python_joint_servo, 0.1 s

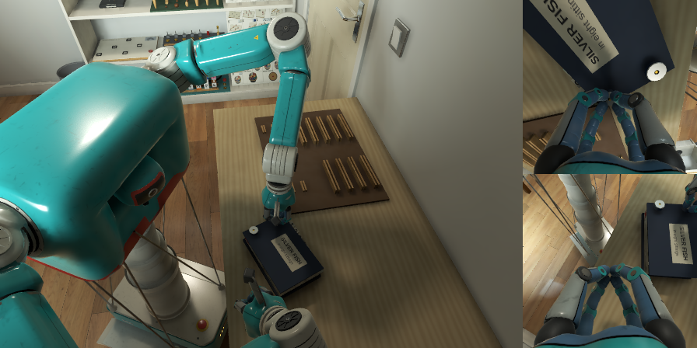R joints 66 42 -52 84 114 -99 47, 420 -138 876, -52 38 -76, 86 24 -46, 5, tips 0 -9 124, 9 0 123, 0 9 124, -9 0 123. L joints 106 43 -108 112 98 -57 142, 399 121 828, 0 0 -100, -53 -85 0, 10, tips 0 10 124, 12 0 124, 0 -13 124, -14 0 124. Torso joints 365. Base. Camera 526 -369 1549, -22 64 -74, 94 33 0
right.servo_j([1.150, 0.740, -0.912, 1.458, 1.982, -1.722, 0.815])
right.gripper.move(0.005)
right.move_thumb(0.000, -0.009, 0.124)
right.move_index(0.009, 0.000, 0.123)
right.move_middle(0.000, 0.009, 0.124)
right.move_ring(-0.009, 0.000, 0.123)
left.servo_j([1.854, 0.759, -1.885, 1.959, 1.716, -0.998, 2.474])
left.gripper.move(0.010)
left.move_thumb(0.000, 0.010, 0.124)
left.move_index(0.012, 0.000, 0.124)
left.move_middle(0.000, -0.013, 0.124)
left.move_ring(-0.014, 0.000, 0.124)
torso.move(0.365)
base.move(0.000, 0.000, 0.000)

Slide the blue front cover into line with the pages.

right.servo_j([1.152, 0.739, -0.912, 1.453, 1.983, -1.725, 0.814])
right.move_middle(0.000, 0.009, 0.123)
left.servo_j([1.839, 0.750, -1.894, 1.952, 1.707, -0.988, 2.473])
left.gripper.move(0.000)
left.move_thumb(0.000, 0.002, 0.120)
left.move_index(-0.001, 0.000, 0.118)
left.move_middle(0.000, 0.000, 0.118)
left.move_ring(-0.002, 0.000, 0.119)
